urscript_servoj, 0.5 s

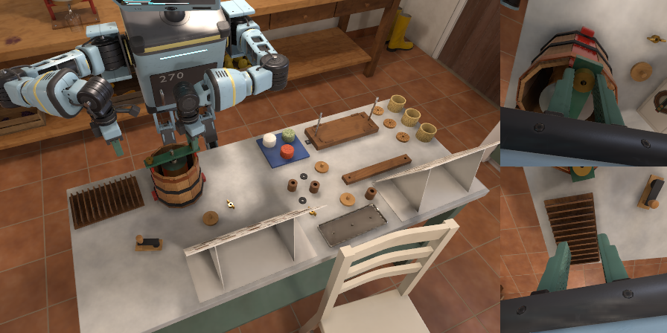R joints 127 61 -89 115 104 -100 138, 422 -297 301, 0 0 -100, 99 13 0, 33. L joints 115 4 -89 93 -85 91 -167, 411 -62 220, 0 0 -100, 97 24 0, 23. Torso joints 456. Base. Camera 1226 -202 1094, -58 26 -78, 37 93 3
servoj([2.2158, 1.0657, -1.5547, 2.0106, 1.8099, -1.7485, 2.4041]) # right
rq_move(177) # right
servoj([2.0094, 0.0690, -1.5542, 1.6305, -1.4848, 1.5883, -2.9111]) # left
rq_move(201) # left
set_torso([0.456])
set_base([0.000, 0.000, 0.0000])

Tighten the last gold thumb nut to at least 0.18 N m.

servoj([2.0117, 0.0687, -1.5515, 1.6292, -1.4821, 1.5912, -2.9228]) # left
rq_move(175) # left
